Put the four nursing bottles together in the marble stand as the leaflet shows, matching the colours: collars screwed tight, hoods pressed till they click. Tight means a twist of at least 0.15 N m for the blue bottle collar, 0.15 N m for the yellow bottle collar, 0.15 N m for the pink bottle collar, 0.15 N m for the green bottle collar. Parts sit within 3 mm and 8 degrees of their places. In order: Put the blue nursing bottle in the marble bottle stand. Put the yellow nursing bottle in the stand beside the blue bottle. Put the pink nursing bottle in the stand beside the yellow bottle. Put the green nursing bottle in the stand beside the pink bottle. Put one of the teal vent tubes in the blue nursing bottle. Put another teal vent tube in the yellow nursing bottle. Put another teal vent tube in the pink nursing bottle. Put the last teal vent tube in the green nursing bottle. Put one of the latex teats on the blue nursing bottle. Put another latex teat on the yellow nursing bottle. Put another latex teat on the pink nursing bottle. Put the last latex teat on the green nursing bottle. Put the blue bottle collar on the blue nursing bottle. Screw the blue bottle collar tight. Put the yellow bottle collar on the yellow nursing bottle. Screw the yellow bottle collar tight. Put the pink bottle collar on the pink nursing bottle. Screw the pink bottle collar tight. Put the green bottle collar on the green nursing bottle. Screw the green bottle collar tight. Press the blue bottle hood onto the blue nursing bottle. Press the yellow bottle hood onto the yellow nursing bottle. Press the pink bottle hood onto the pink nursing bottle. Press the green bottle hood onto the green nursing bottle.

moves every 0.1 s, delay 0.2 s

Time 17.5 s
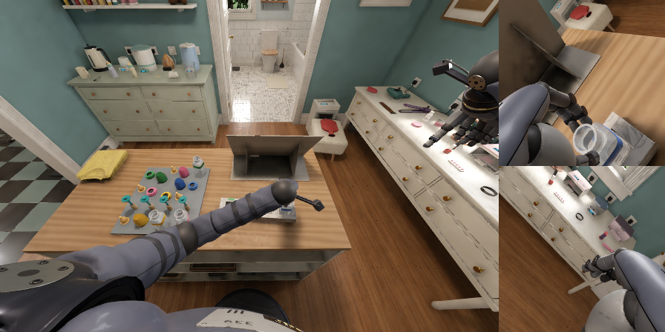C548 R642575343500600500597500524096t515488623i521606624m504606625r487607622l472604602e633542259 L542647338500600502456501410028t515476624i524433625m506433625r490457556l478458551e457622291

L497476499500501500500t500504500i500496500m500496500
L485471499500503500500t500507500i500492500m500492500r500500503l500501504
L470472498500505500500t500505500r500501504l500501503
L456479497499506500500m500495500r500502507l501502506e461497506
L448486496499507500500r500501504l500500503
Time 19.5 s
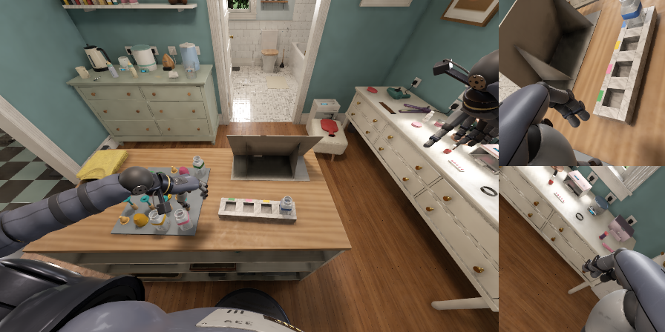C548 R642575343500600500597500524096t515488623i521606624m504606625r487607622l472604602e634542260 L452633328500600501425501434047t515484624i524423625m507423625r490460566l479461560e373578265

L481502497499502501500e500521475
L478502496500502501500
L473502496500503500500
L460504494500505500500
L451507493500506501500
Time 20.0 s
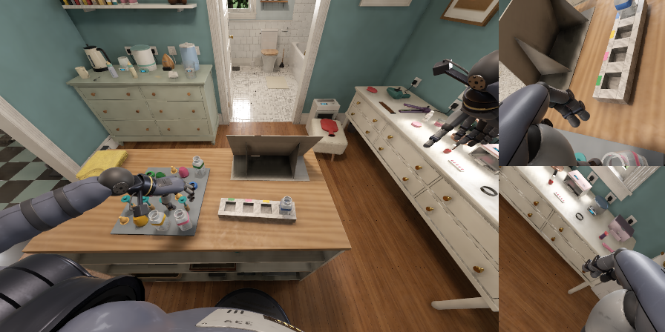C548 R642575343500600499597500524096t515488623i521606624m504606625r487607622l472604602e633542259 L441634327500600500421500439046t515484624i524423625m507423625r490460566l479461560e370573255

L448509492499507501500
L453511493499506500500
L466514495500505500500
L480514497500503501500
L492508498499502501500
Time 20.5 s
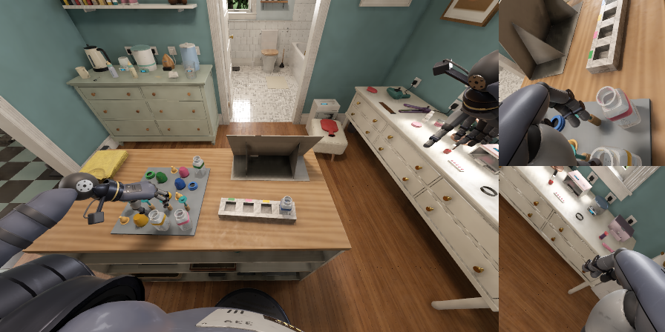C548 R642575343500600500597500524096t515488623i521606624m504606625r487607622l472604602e634542260 L416638323501600500415501447046t515484624i524423625m507423625r490460566l479461560e372581239

hold
hold
hold
L500507500
L500515499501500501500
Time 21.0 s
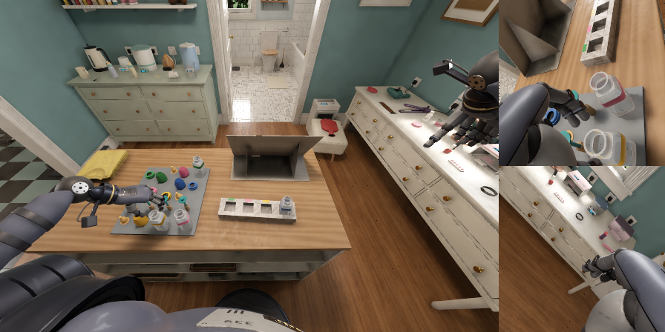C548 R642575343500600500597500523096t515488623i521606624m504606625r487607622l472604602e633542259 L413641322500600500414500449046t515484624i524423625m507423625r490460566l479461560e373582237

L500516499
L500512499
L500506500e499498501
hold
L500500500
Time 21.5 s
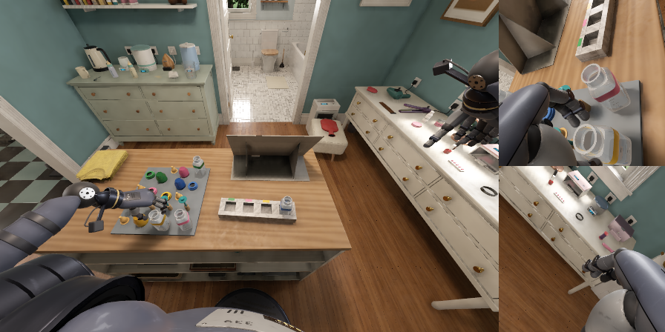C548 R642575343500600500597500523096t515488623i521606624m504606625r487607622l472604602e633542259 L413647322499600500414500449046t515484624i524423625m507423625r490460566l479461560e373584237

hold
Lt500496500i500504500m500504500
Lt500495500i500505500m500505500
Lt500495500m500505500
Lt500496500i500504500m500505500
Lt500496500i500504500m500505500
Lt500496500i500504500m500505500
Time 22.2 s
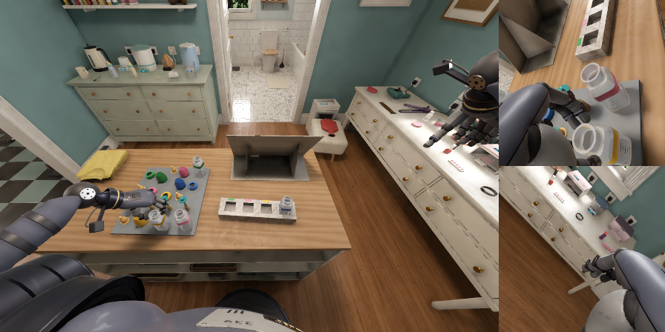C548 R642575343500600500597500524096t515488623i521606624m504606625r487607622l472604602e633542259 L413647322499600500414500449038t515480624i524427625m506427625r490460566l479461560e373583238

Lt500496500i500504500m500505500
Lt500501500i500504500m500501500
Lt500499500i499500500
Lt501489498i499503499m500505498r500500498l500500499
Lt502479495i499506498m499509497r500500497l500500497
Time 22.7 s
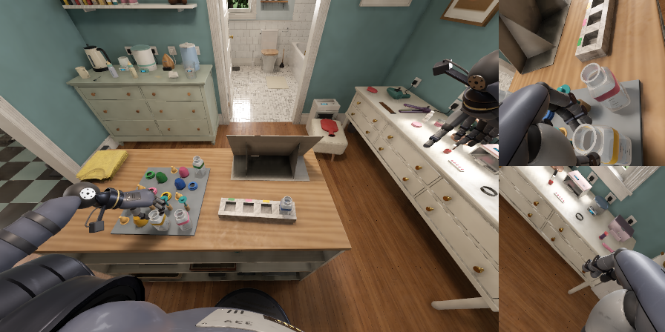C548 R642575343500600500597500524096t515488623i521606624m504606625r487607622l472604602e633542259 L413647322499600500414500449031t515477625i524432625m507432626r490460566l479461560e373583238

Lt502474492i499511497m499512495l501500497
Lt502476493r500500497
Li498513497m500513496r500500497l501499497
Lt501477493e508517495
Lm500512496r500500497e517535491
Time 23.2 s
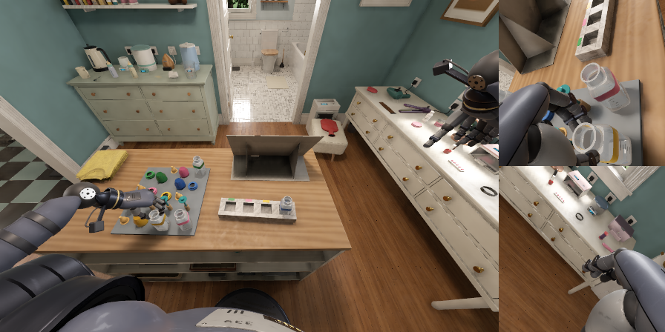C548 R642575343500600500597500524096t515488623i521606624m504606625r487607622l472604602e634542259 L413647322499600500414500449027t516474624i524432625m506433625r490460563l479461557e373583238

Lr500500497l500500498e523542492
Le526541495
L500500500r500499497l500500498e529540498
Le531539502
Le533537505
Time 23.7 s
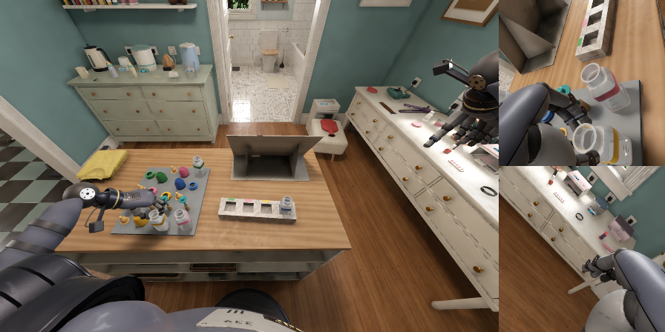C548 R642575343500600500597500523096t515488623i521606624m504606625r487607622l472604602e634542259 L413647322499600501414500449027t515475624i523432625m506433625r491460559l479460553e382599235

Lr499499499l500499499e534535508
L500500500e535532511
Le526522510
Lr500499499l500499499
hold
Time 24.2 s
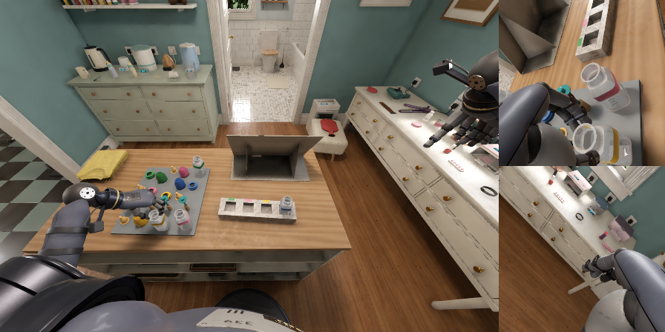C548 R642575343500600500597500523096t515488623i521606624m504606625r487607622l472604602e633542259 L413647322500600501414500449027t515475624i523432625m506433625r490459557l479459552e400618238

hold
L500488500
L501473500
L504456501e484489510
L508446501e475480513
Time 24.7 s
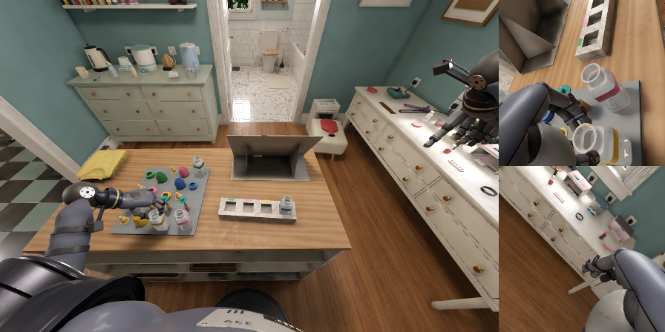C548 R642575343500600500597500523096t515488623i521606624m504606625r487607622l472604602e634542259 L413646322499600500414500449027t515475624i523432625m506433625r490458556l478458551e402620239

L521445503t502479494i499511497m500508497r500499500e476480519
L535452505t502477492i499512496m500509496e475477522
L549467508500501499500t502480494i499511497m500508497e481481526
L560481509t503478494i498512497m500509497e493489532
L565493510500501499500t503477493m499510496e503497535
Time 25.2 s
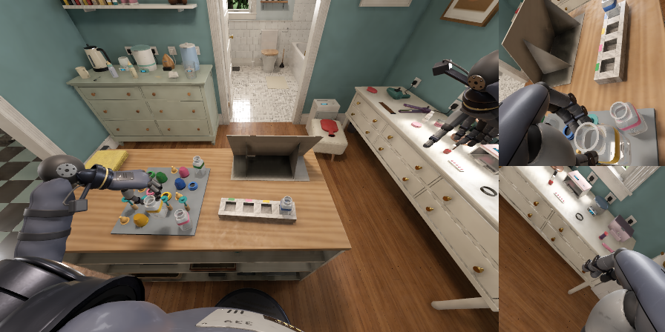C548 R642575343500600500597500524096t515488623i521606624m504606625r487607622l472604602e634542260 L422620324499600501414499449026t514474624i524432625m506435625r490457556l478458551e391611248

L566501510i498513496e511502538
L566508510e520509539
L566511510500501499500e529515538
L566514510e538518536
L566516511e544520532
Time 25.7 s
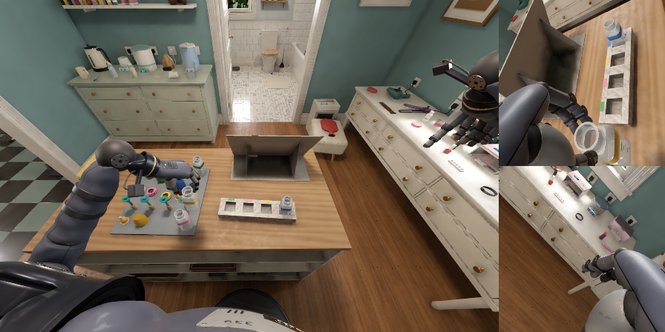C548 R642575343500600500597500523096t515488623i521606624m504606625r487607622l472604602e633542259 L455616329499600500413499451025t513474624i525432625m505435625r490457556l478458551e392609267

L566517510501501499500t505477493m500509497e548520527
L566518510
L566519510
L564519510
L561520509501501499500
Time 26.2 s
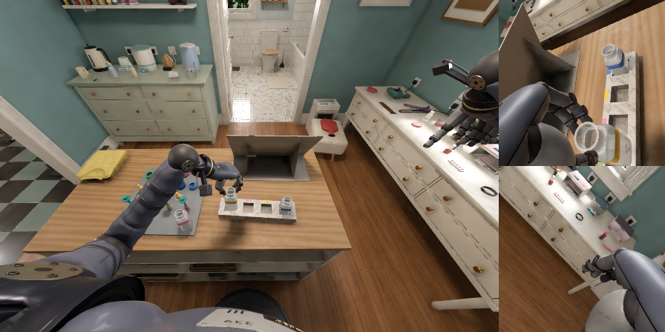C548 R642576343500600500597500523096t515488623i521606624m504606625r487607622l472604602e633542259 L489625334499600499412499452025t514474624i525432625m505436625r490457556l478458551e415619284

L556520508
L541520505
L525518503
L512511501
L504504500
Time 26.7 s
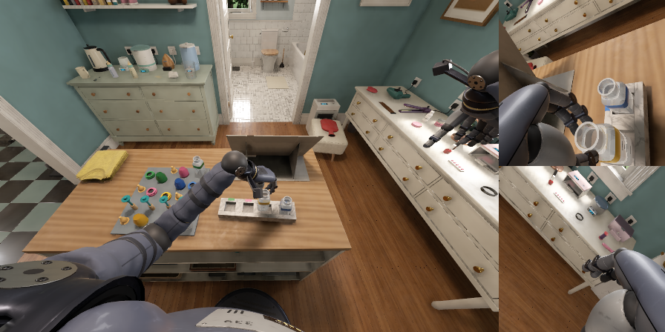C548 R642576343500600500597500523096t515488623i521606624m504606625r487607622l472604602e633542259 L518635338499600499412499453025t515474624i525432625m505436625r490457556l478458551e437622290

hold
hold
L499503502500503499500
L498506503499506498500
L498508503499505498500
